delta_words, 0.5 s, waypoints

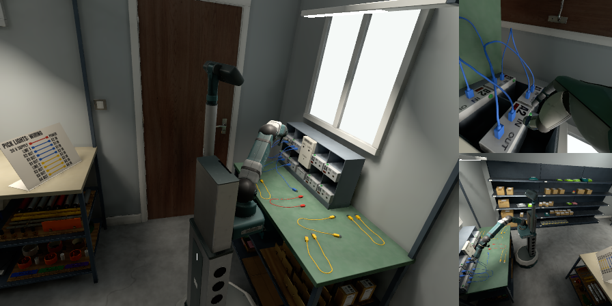R 497 642 1728, 78 54 32, -42 5 91, 15, tips 15 26 125, 15 68 126, 6 44 74. Base. Camera 918, 4 41 91, 100 -10 0

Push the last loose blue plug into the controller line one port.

R left 33 up 42 near 72 tipaway 0 open 6t500496500i500504500m500500500 B500500500
